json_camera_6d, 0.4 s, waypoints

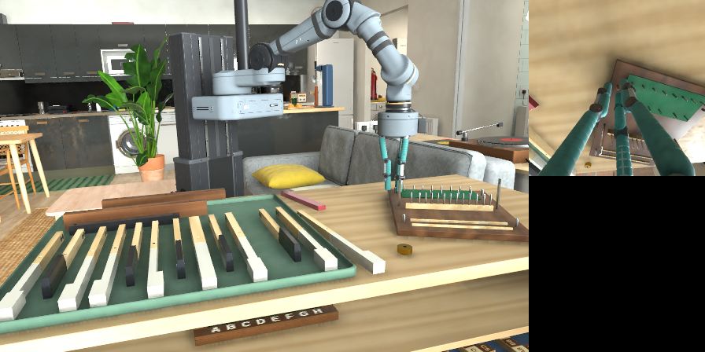R 355 26 1067, 3 98 21, 70 -17 69, 21. Base. Camera 303, -4 -98 -21
{"arm": {"position": [0.355, 0.026, 1.067], "rotation": [-0.711, -0.128, 0.691, 0.702, -0.175, 0.690], "gripper": 0.021}, "base": [0.000, 0.000, 0.000]}

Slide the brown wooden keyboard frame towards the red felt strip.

{"arm": {"position": [0.356, 0.028, 1.068], "rotation": [-0.711, -0.126, 0.692, 0.702, -0.176, 0.690], "gripper": 0.021}, "base": [0.000, 0.000, 0.000]}
